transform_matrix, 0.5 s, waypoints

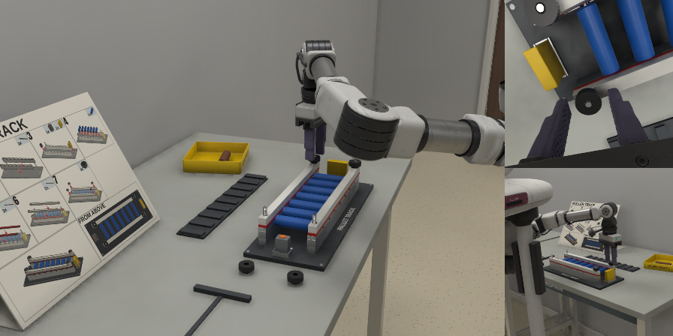R 611 -251 912, -1 -1 -100, 57 82 -1, 40. Base. Camera 812 1077 1354, -4 -94 -34, -100 4 -1
matrix: -0.819 0.574 -0.005 0.611 0.574 0.819 -0.007 -0.251 0.001 -0.008 -1.000 0.912; gripper: 0.040
base: 0.000 0.000 0.000

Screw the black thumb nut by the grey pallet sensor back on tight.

matrix: -0.999 -0.035 0.003 0.645 -0.035 0.999 -0.004 -0.180 -0.003 -0.004 -1.000 0.936; gripper: 0.045
